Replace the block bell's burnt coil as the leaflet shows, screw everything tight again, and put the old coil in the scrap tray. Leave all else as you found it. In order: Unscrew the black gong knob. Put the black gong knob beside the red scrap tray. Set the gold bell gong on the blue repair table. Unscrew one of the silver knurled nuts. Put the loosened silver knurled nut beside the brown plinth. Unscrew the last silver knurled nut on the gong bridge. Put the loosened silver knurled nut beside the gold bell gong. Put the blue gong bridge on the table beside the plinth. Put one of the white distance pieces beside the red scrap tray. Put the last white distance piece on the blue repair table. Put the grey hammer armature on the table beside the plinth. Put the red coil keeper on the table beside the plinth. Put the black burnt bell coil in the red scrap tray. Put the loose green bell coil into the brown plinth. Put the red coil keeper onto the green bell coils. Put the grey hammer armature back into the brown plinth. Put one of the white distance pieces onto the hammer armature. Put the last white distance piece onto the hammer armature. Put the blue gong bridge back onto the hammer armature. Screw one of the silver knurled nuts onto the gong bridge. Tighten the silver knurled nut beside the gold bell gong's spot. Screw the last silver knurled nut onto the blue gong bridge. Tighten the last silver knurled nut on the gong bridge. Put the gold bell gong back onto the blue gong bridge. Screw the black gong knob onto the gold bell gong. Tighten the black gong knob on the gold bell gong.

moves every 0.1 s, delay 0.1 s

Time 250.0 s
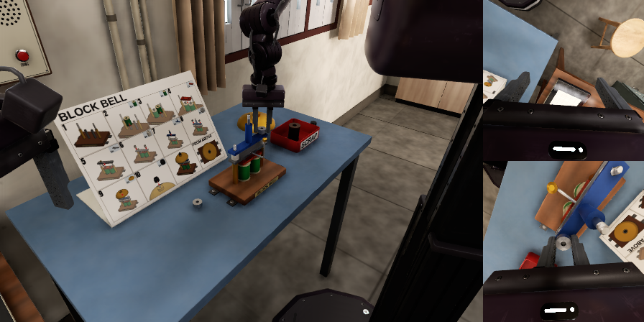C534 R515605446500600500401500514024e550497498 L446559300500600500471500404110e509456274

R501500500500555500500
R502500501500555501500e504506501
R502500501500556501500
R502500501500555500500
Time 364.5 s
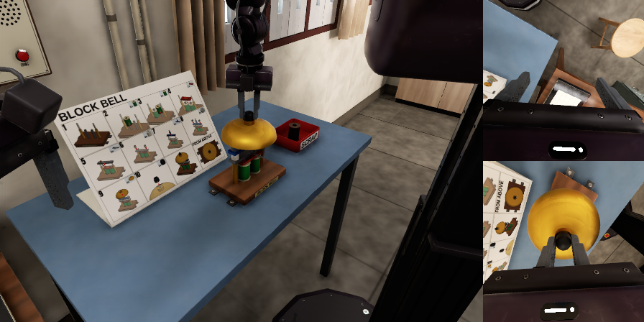C534 R505589434500600500596500473025e541494493 L446559300500600500471500404110e509456274

R502501502500558500500
R502501501500555500500e500505500
R502500501500535500500
R502500500500513500500
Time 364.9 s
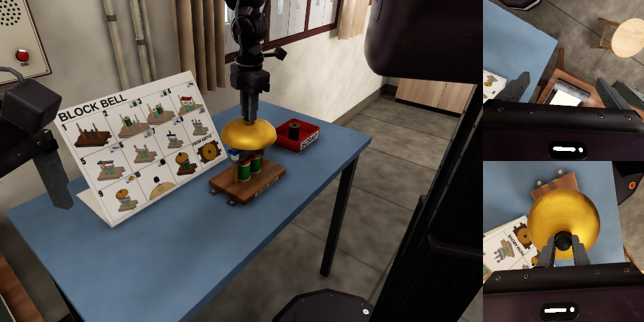C534 R505589435500600500548500412026e541494493 L446559300500600500471500404110e509456274

hold
hold
R501500500500523500500e498495500
R501500500500544500500e497493499
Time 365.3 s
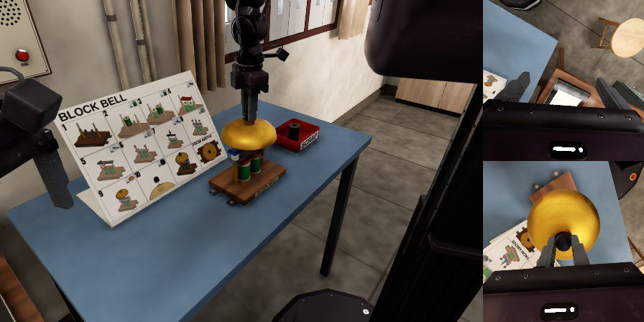C534 R505589435500600500540500408025e541494493 L446559300500600500471500404110e509456274

R502500500500552500500
R502500500500549501500
R502500500500532501500
hold
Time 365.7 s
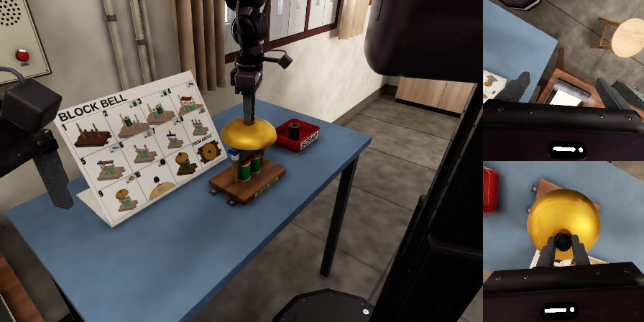C534 R505589435500600500472500404026e541494493 L446559300500600500471500404110e509456274

R501499500500503500500
hold
R501499500500501500515
hold
hold
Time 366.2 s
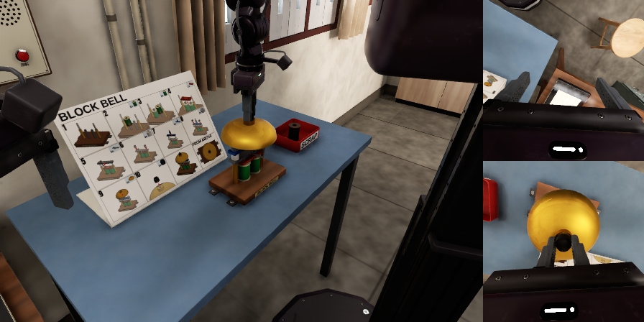C534 R505589434500600500467500405025e542495493 L446559300500600500471500404110e509456274

hold
R501500501
R501500501
R501498501500498500476
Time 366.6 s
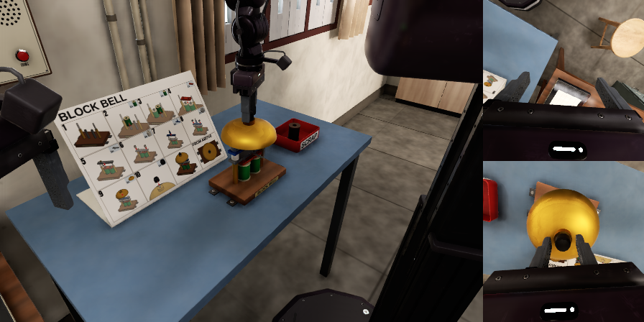C534 R505589434500600500467500406040e541495493 L446559300500600500471500404110e509456274

R501488501500485500500
R501478501500474500540e499478500 Le497501503
R501474498500478500540e496471497
R498475492500488500540e492473493
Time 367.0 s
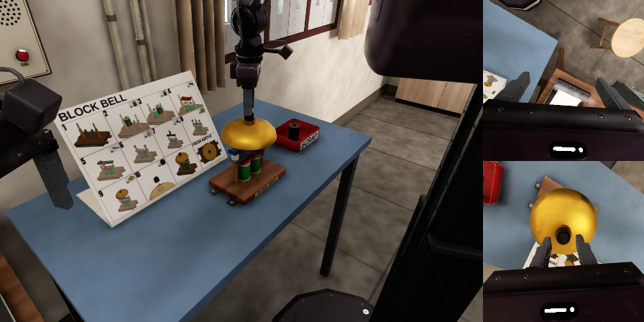C534 R505583434500600500491500400039e541491493 L446559300500600500471500404110e509456274

R490481480500496500540e480478482
R482487470500499500540e470480471
R478493463500500499528e467488466
R476496459e468496464
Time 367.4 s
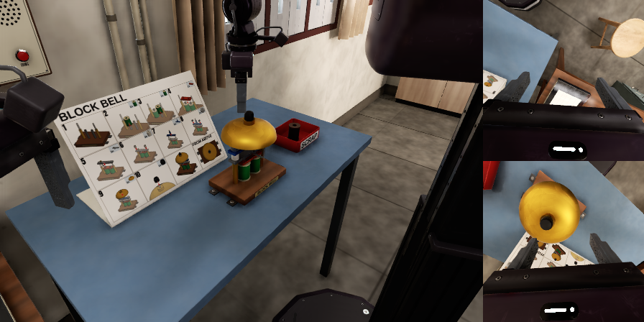C534 R499576424500600501498501400093e534480486 L446559300500600500471500404110e509456274

R476498458
R476498459
R477497461499501501500
R479496463
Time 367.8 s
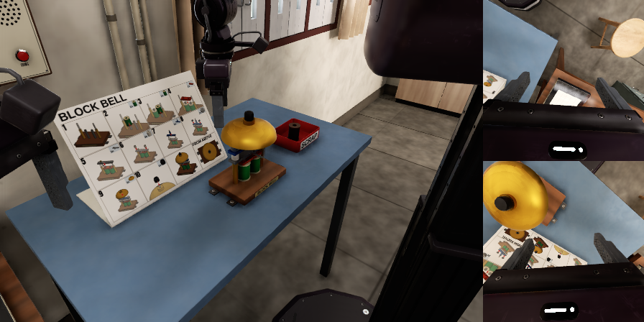C534 R487575405501600500498500400100e521480469 L446559300500600500471500404110e509456274

R482497470e486500467
R487499479
R494499490
R500499498
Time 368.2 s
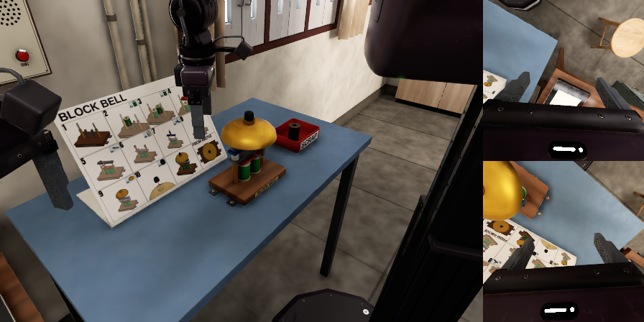C534 R480574393500600500497500400100e515480455 L446559300500600500471500404110e509456274

hold
hold
hold
R501500500
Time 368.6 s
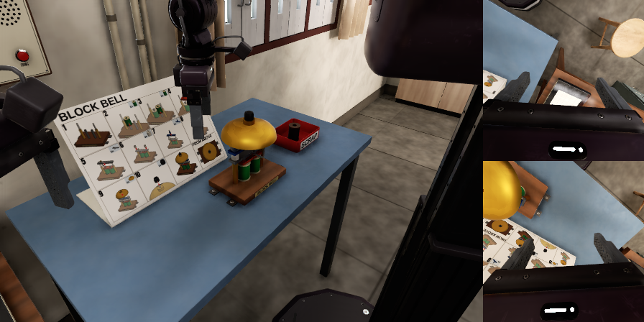C534 R480574393500600500497500400100e514480455 L446559300500600500471500404110e509456274

hold
hold
hold
hold
hold
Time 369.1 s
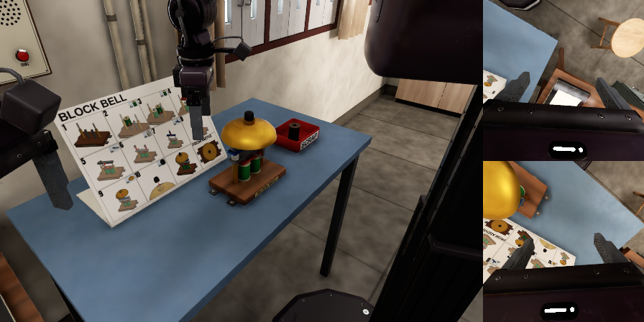C534 R480574393500600500497500400100e514481454 L446559300500600500471500404110e509456274

hold
hold
hold
hold
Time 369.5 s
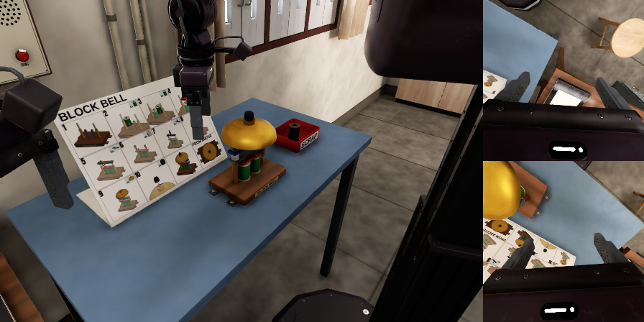C534 R480574393500600500497500400100e514481454 L446559300500600500471500404110e509456274

hold
hold
hold
